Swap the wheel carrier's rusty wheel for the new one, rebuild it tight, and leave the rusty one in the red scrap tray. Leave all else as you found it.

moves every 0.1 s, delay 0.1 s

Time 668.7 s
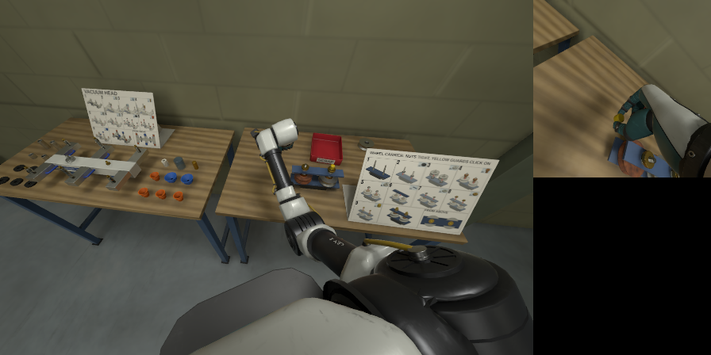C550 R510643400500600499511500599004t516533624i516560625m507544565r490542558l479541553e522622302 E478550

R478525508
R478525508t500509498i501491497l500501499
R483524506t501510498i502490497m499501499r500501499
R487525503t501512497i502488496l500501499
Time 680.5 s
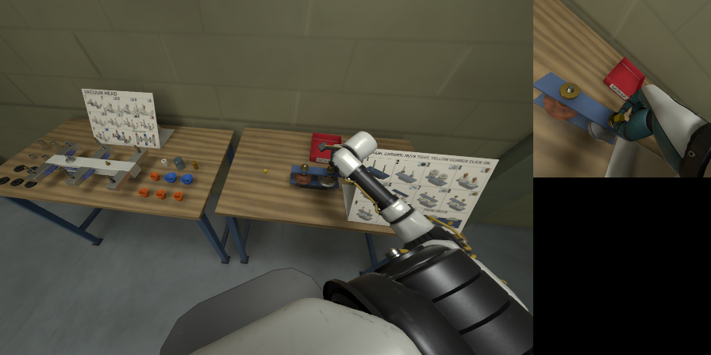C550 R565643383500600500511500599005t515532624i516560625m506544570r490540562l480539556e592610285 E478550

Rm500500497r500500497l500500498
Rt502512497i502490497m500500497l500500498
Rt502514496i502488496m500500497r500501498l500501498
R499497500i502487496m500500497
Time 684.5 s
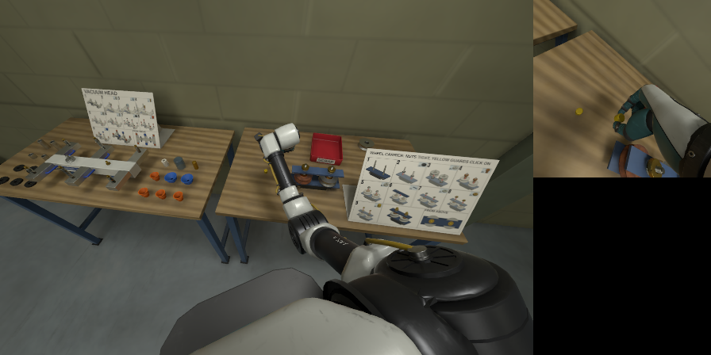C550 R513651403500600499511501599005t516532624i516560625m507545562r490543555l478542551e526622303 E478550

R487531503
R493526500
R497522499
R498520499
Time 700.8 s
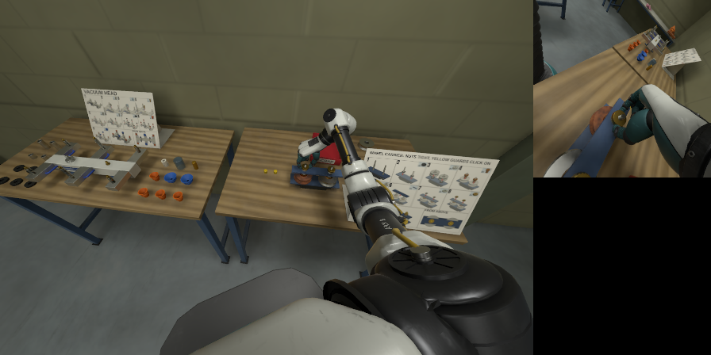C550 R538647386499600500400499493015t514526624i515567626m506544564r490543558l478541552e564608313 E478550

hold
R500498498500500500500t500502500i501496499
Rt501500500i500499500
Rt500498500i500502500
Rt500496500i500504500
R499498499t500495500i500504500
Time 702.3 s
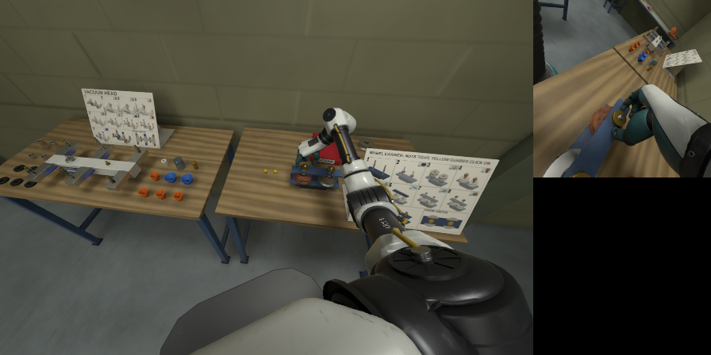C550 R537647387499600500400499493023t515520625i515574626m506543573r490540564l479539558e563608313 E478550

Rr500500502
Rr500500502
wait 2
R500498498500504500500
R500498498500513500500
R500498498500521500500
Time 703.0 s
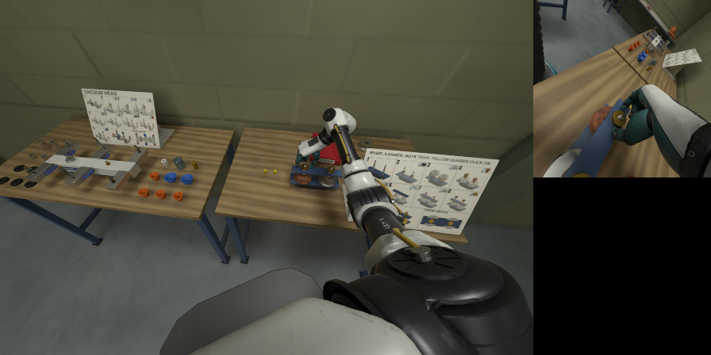C550 R537647387499600500400499495023t515520625i515574626m506543574r490540566l479539559e564608313 E478550

R499498498500523500500
R499498498500524500500
R499499498501527500500
R499499498501529500500
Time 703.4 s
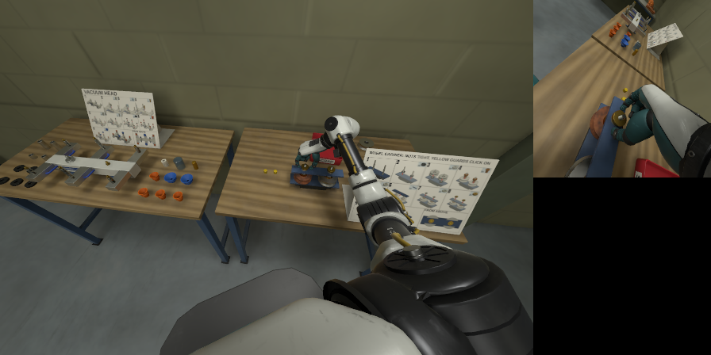C550 R537647387499600499404500526023t515520625i515574626m506543574r490540566l479539559e571612306 E478550

R499498498500529500500
R499498499500527500500
R499499499500525500500
R499499499500524500500
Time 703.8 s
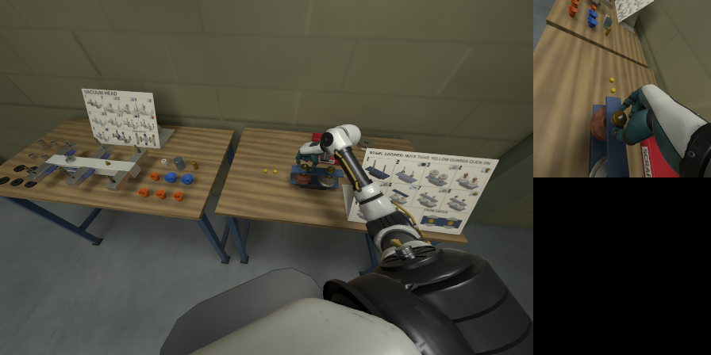C550 R538646386499600500419499559023t515520625i515574626m506543574r490540566l479539559e575615297 E478550

R499498499500523500500
R498498499500522500500
R499498500500521500500
R499499499500520499500
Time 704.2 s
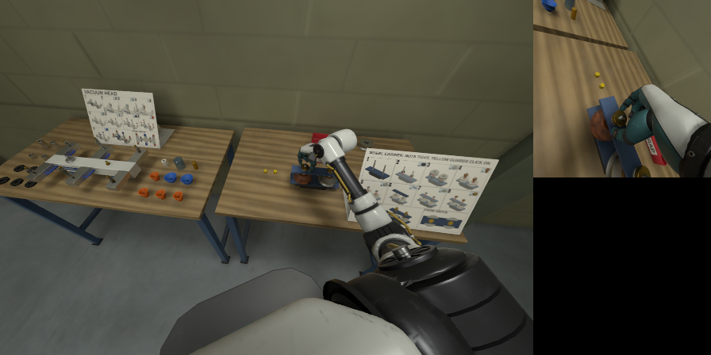C550 R537646387499600500447499585023t515520625i515574626m506543574r490540566l479539559e573620293 E478550

R499499499500520499500
R498499499500520500500
R499499500500520500500
R499498500500520499500
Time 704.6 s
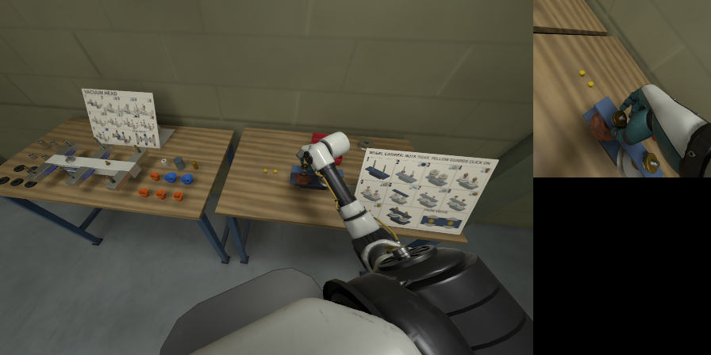C550 R537647387499600500474500597023t515520625i515574626m506543574r490540566l479539559e566625291 E478550

R499498499500521499500
R499499499500521499500
R499499499500522499500
R499498499500523500500
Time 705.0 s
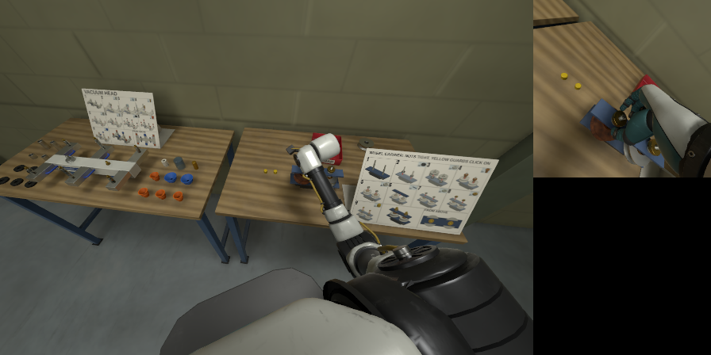C550 R538647387499600500500500600023t515520625i515574626m506543574r490540566l479539559e556628290 E478550

R499499499500523500500
R499498500500524499500
R499499499500518499500
hold
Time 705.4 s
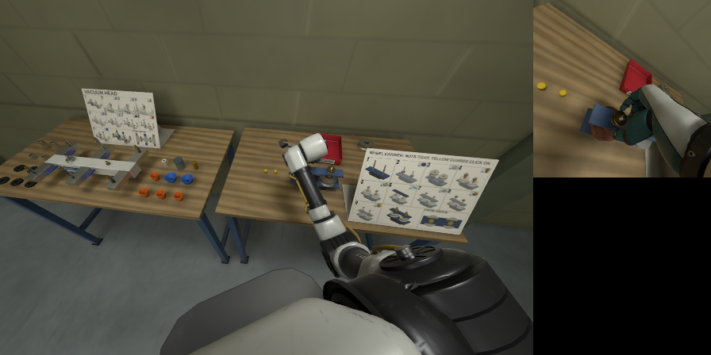C550 R538647387500600500537500593023t515520625i515574626m506543574r490540566l479539559e545630292 E478550

hold
R500498499500500500500
hold
hold
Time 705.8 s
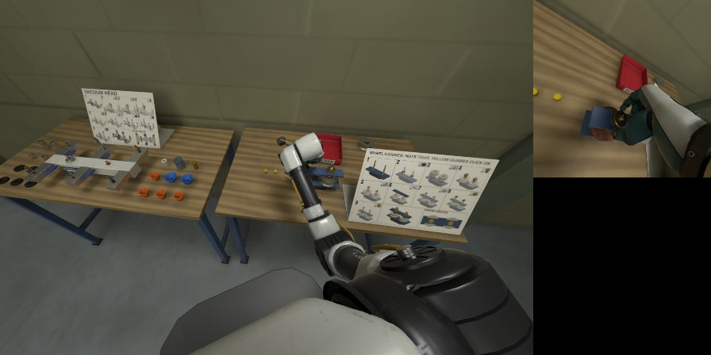C550 R538647387500600501544499590023t515520625i515574626m506543574r490540566l479539559e543630292 E478550

hold
Rt500507500i500494500
hold
Rt500507500i500493500
Rt500501499i500493499
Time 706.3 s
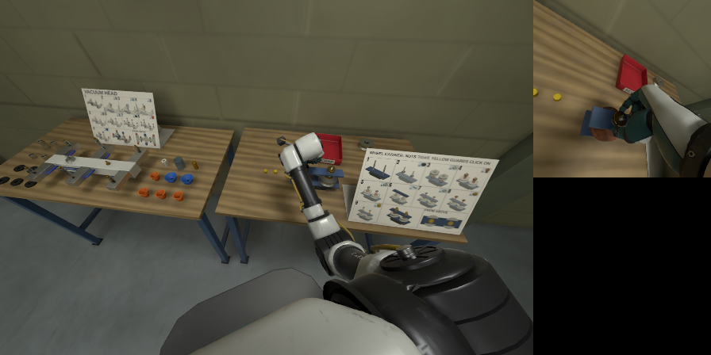C550 R538647387500600501544500590017t515525625i515570626m506543574r490540566l479539559e543630292 E478550

Rt500501499i500496499
Rt501508498i501493498r500500499
Rt501513497i502489497m500500497r500500497l500500498
Rt501511498i501491498l501500497
Rm500500497r500500497
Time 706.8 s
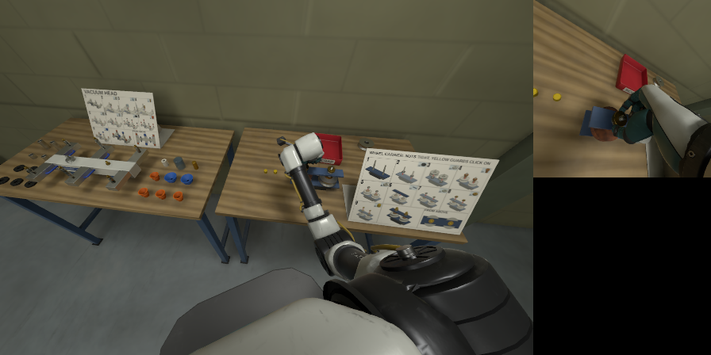C550 R538647387500600500544500590014t515526624i516566625m506543572r490540564l479539558e543630292 E478550

Rm500500497r500500497l501500497
Rm500500497r500500497
hold
Rm500500497r500500497l500501498
hold
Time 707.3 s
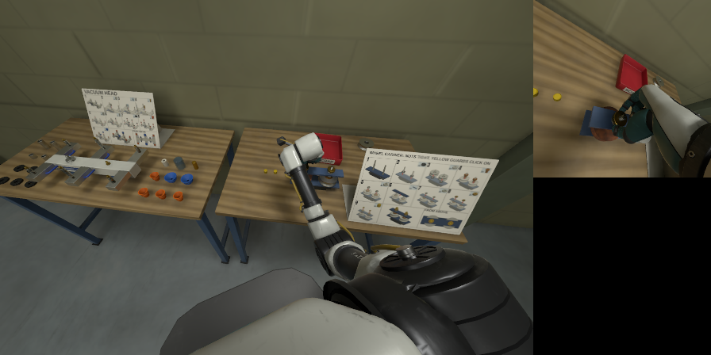C550 R538647387500600501544500590014t515526625i515567625m506543568r490540560l480539555e543630292 E478550

hold
Rm500501498r500501498l500501499
hold
hold
Rm500501499r499501499l500501499
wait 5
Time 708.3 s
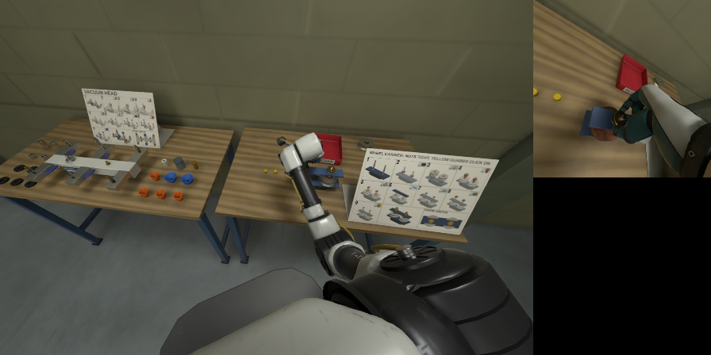C550 R538647387500600501543500590015t515526625i515567625m506545564r490542557l479541551e543630292 E478550

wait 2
R499498499500498500500
R499498499500490500500
R499498499500481500500
R500498499500477500500
R500498499500476500500
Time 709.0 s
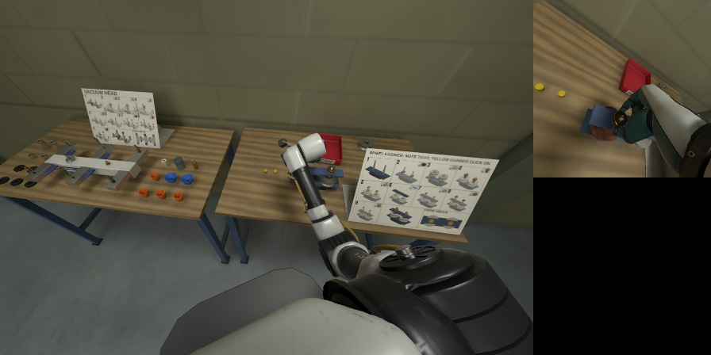C550 R538647387500600500531500595015t515526625i515567625m506545564r490542557l479541551e547630291 E478550

R499498499500477500500t500511498i502490498r500501500
R499498499501478500500t500513497i502489497r500501499
R499498499501479500500i502488497m500500499
R499498499500480501500t500514496
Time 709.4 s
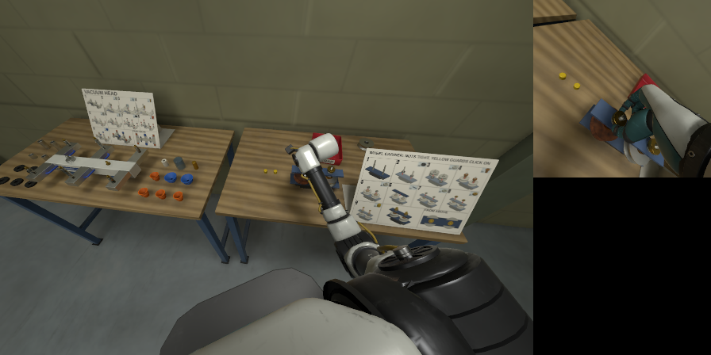C550 R538647387500600500498500600015t516526625i515566626m506545564r490542557l479541551e558628290 E478550

R499498499500480501500t500515496i502486496
R499498499500480500500
R499498499500479500500t500516496i502485496
R499498499500479500500
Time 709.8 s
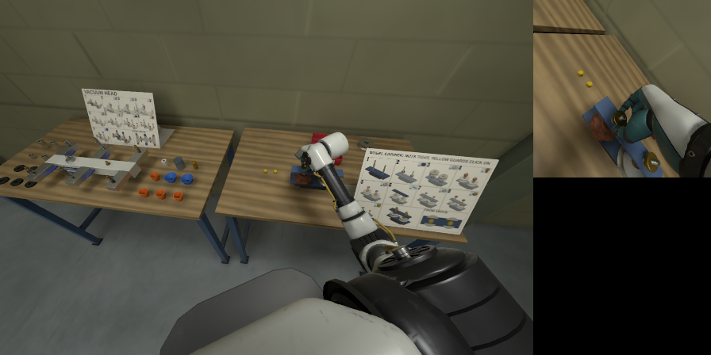C550 R537647387500600501469499595014t515527625i515567625m506545563r490542556l479541551e567624291 E478550

R500498499500479500500
R500498499500479501500
R500498499500478501500
R499498499500477500500
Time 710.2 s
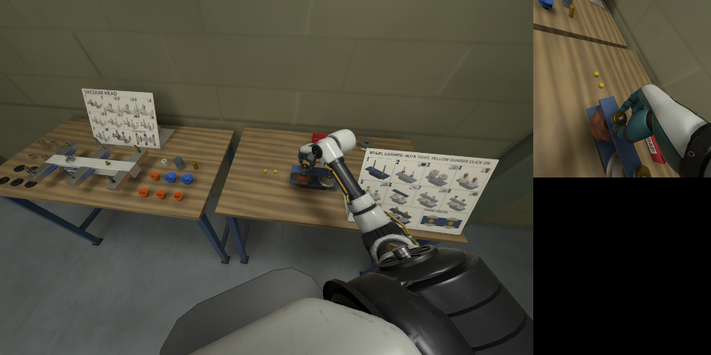C550 R537647387500600500442500581014t515527625i515567626m506545563r490542556l479541551e573619293 E478550

R499498499500474500500
R499498499500470500500
R500498499500468500500
R500498499500469500500
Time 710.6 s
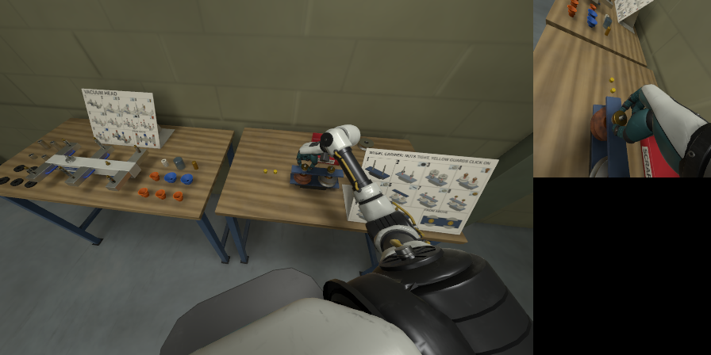C550 R537647386499600500416499554014t515527625i515567626m506545563r490542556l479541551e575615299 E478550

R499498499500472500500
R499498499500474500500
R500498499500475500500
R500498499500476500500
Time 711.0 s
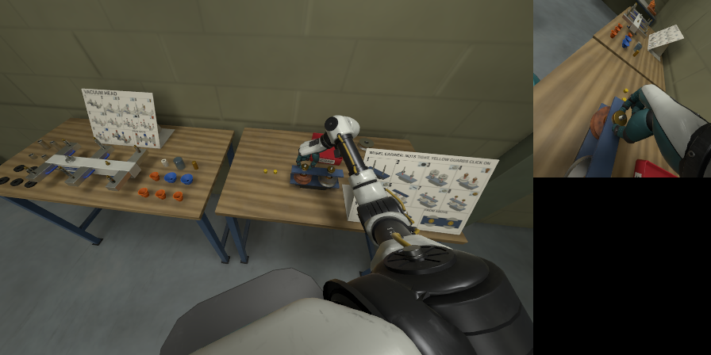C550 R537647386499600500401499516014t515527625i515567626m506545563r490542556l479541551e569611308 E478550

R499498499500485500500
R499498499500494500500
hold
hold
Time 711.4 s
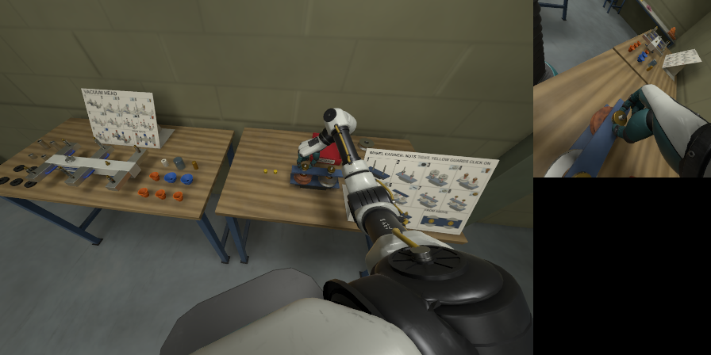C550 R538647386499600500400499493014t515527625i515567626m506545563r490542556l479541551e564608313 E478550

hold
hold
R499497498
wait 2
R499496498
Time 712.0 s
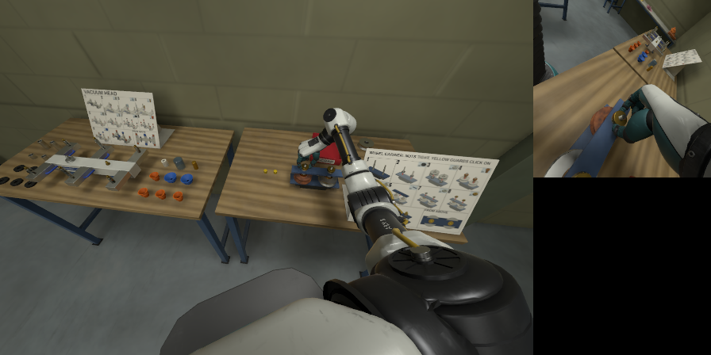C550 R537646386499600500400499493014t515527625i515567626m506545563r490542556l479541551e564608313 E478550

hold
R499498498
hold
hold
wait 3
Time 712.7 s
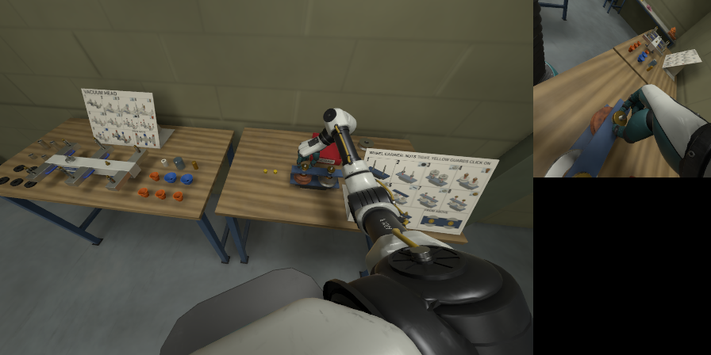C550 R537646386499600500400499493014t515527625i515567626m506545563r490542556l479541551e564608313 E478550

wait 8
R499498499
hold
hold
Rt501512497i502489497
Rt500504499i500496499
Rt500499500i500501500
Rt500497500i500503500
Rt500496500i500505500
Rt500494500i500506500m500499505r500500503l500499502
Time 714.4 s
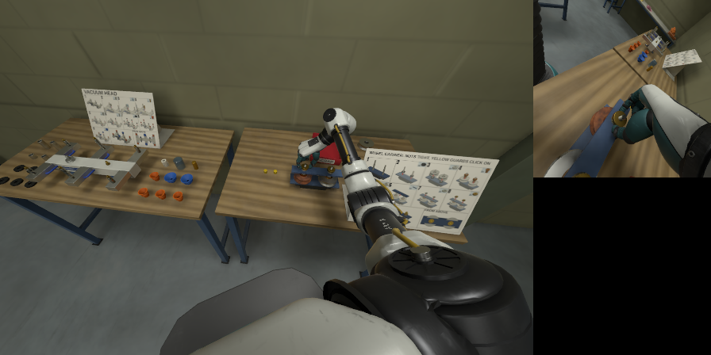C550 R537646386499600500400499493018t515524625i515569626m506545563r490542556l479541551e563608313 E478550

Rt500496500i500504500m500499506r500499504l500498505
Rt500499500i500501500m500500506r500498507l500499504
Rm500500506r500500504
Rm500500505r500501503l500500502
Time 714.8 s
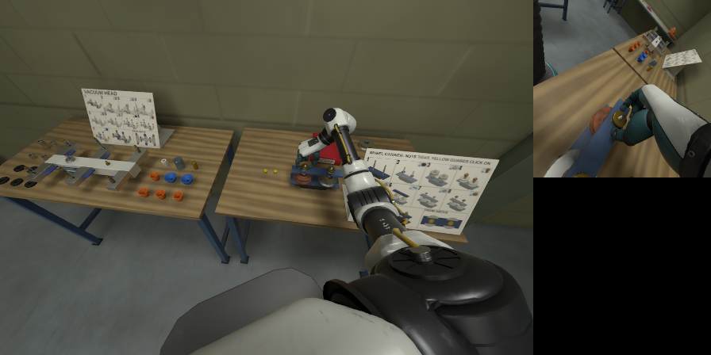C550 R537646386499600500400499493024t515520625i515573626m506544569r490541562l478540556e563608313 E478550

Rm500499504r500500502
Rm500500502r500500502l500500502
hold
Rr500499501l501500501
Rr500499501l501500501
hold
Rl500499501
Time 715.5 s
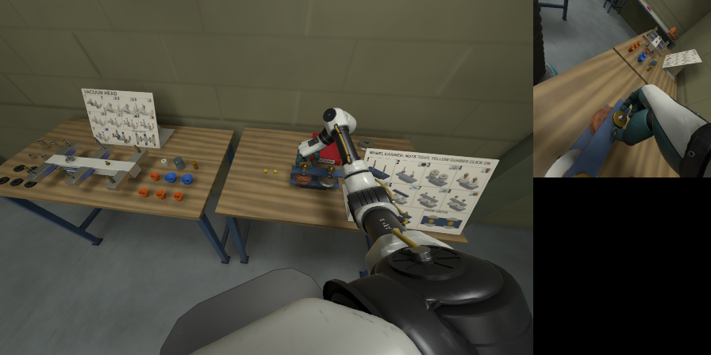C550 R537646386499600500400499493023t515520625i515573626m506543574r490541565l479540558e563608313 E478550

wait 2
R500498498500505500500
R500498498500515500500
R500498498500522500500
R499498498500524500500
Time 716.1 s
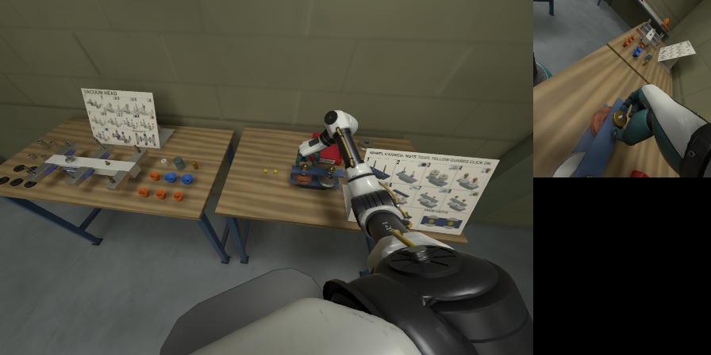C550 R538646386499600499400499507023t515520625i515573626m506543574r490540566l479539559e566609311 E478550

R500498499500525500500
R499499499500527500500
R499499499500529500500
R499498499501530500500
